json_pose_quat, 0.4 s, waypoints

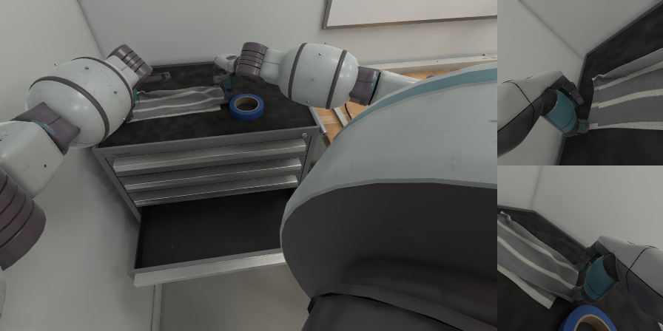R 650 -649 991, 30 -11 -95, 81 -49 31, 46, tips 21 24 153, 30 91 154, 6 91 154. L 834 -368 987, 21 18 -96, -95 26 -16, 41, tips 22 -27 154, 30 -89 155, 6 -89 154. Camera 105 -60 1518, 38 -52 -76, -80 -60 0
{"right": {"position": [0.650, -0.649, 0.991], "rotation": [0.122, 0.856, 0.491, 0.104], "gripper": 0.046, "thumb": [0.021, 0.024, 0.153], "index": [0.030, 0.091, 0.154], "middle": [0.006, 0.091, 0.154]}, "left": {"position": [0.834, -0.368, 0.987], "rotation": [0.140, -0.607, 0.783, 0.007], "gripper": 0.041, "thumb": [0.022, -0.027, 0.154], "index": [0.030, -0.089, 0.155], "middle": [0.006, -0.089, 0.154]}}

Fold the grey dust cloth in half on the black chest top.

{"right": {"position": [0.649, -0.640, 1.009], "rotation": [0.119, 0.859, 0.488, 0.103], "gripper": 0.047, "thumb": [0.021, 0.025, 0.153], "index": [0.030, 0.090, 0.155]}, "left": {"position": [0.833, -0.373, 0.994], "rotation": [0.143, -0.608, 0.781, 0.001], "gripper": 0.051, "thumb": [0.025, -0.019, 0.154]}}
